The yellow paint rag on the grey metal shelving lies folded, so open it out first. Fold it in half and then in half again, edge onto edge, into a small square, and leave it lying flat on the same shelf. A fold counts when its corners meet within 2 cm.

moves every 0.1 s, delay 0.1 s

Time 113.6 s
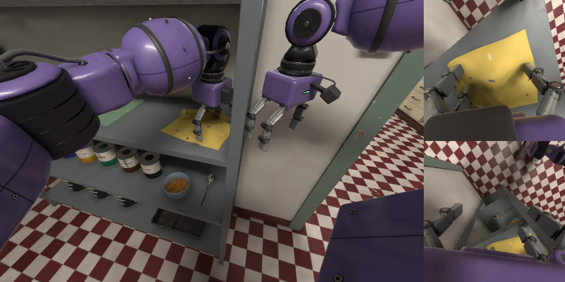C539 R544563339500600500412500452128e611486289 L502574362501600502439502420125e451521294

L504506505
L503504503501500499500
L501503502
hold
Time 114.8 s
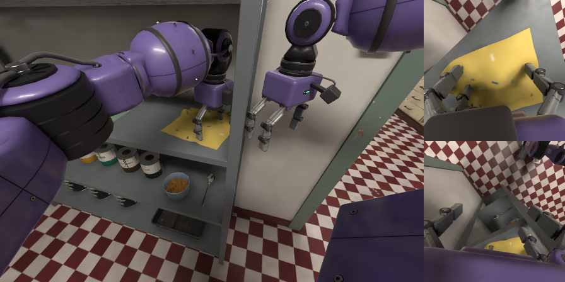C539 R544563339500600500412500452128e611486289 L502575363500600500432500427127e452522294

L490502493500517500500
L489502494500518500500
L488503494500518501500
L488502494499518501500
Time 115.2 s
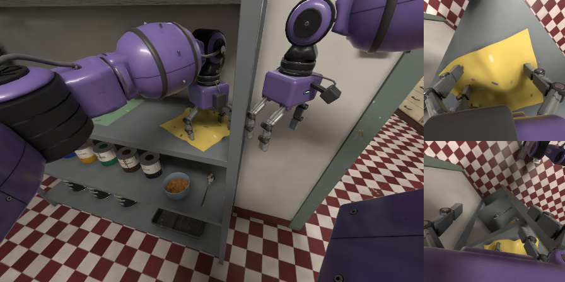C539 R544563339500600500412500452128e611486289 L498575360500600501415501448127e445522293

L488502495499518500500
L489503496500517500500
L488503496500517501500
L488502496499518501500
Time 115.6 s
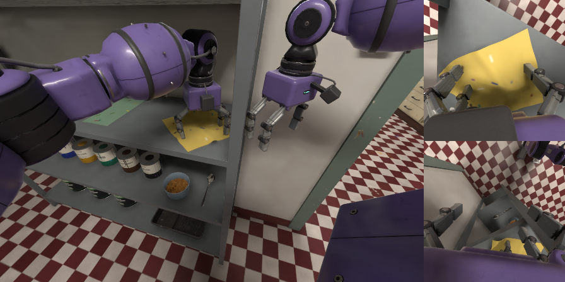C539 R544563339500600500412500452128e611486289 L493575358500600501404501472127e439522292

L488502497499518501500
L488503498500517500500
L490503499500515500500
L491502499500513501494
